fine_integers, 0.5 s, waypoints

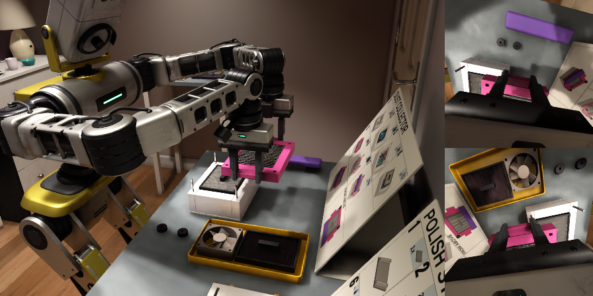R 471 -36 934, 0 0 -100, -100 -1 0, 43. L 471 166 935, 0 0 -100, 100 1 0, 43. Base. Camera 710 -734 1351, -35 83 -43, 93 36 -6
47088,-3644,93418,-22304,22116,-78,4344,47109,16597,93543,22077,22305,38,4345,0,0,0

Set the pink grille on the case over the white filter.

38607,-4733,92791,-22364,22054,40,3601,38203,15343,92880,22088,22340,8,3591,-11,0,1
